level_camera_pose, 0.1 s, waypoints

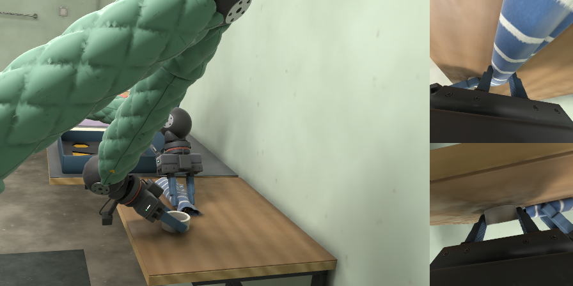R -44 457 1053, 74 57 35, -42 0 91, 63. L -33 456 1176, 21 87 -46, 91 0 41, 34. Camera 476, 3 24 97, 99 -11 0
R489614513574557535458500591063 L492614544521587454591500541034

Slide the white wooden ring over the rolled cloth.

R490611513574558534459500591058 L492614544520587455591500541034
